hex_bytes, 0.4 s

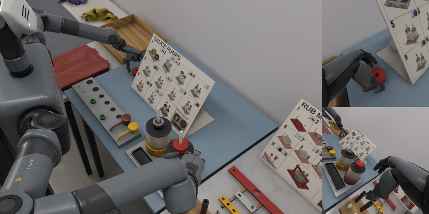R 73 824 485, 3 96 27, 41 -26 88, 73, tips 16 2 123, 28 91 125, 6 91 124, -13 40 66. L -129 1066 1258, 13 93 -36, -94 0 -34, 68, tips 17 -5 124, 27 -89 125, 6 -89 125, -13 -40 66. Base. Camera 1967, 0 74 68, 100 0 0

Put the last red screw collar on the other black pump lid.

8008008008008008003F48008008008008008008008008008008008007C67FA8A48008008004AF800800800800800800800800800800800800800800800
